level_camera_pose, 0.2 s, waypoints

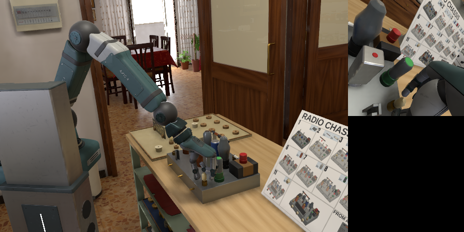R 57 516 915, -1 100 -4, 94 0 -34, 15, tips 15 25 124, 15 68 125, 6 43 74. Base. Camera 1422, -3 32 95, 100 8 0
R514629479499600496594500466015t500500500i500500500m500500500 B500500500

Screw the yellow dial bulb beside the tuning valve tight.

R514629479499600496594500466008t500505500i500495500m500500499
